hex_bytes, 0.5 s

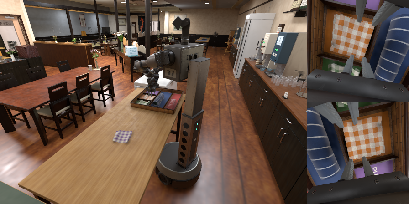R 2 767 1795, -14 99 -8, -93 -10 34, 26. L -35 767 1694, -5 99 15, 93 10 -34, 24. Base. Camera 841, 0 45 89, 100 0 0

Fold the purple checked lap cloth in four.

8018037E57FA7F97FFC818068047DE800800800C85800800800
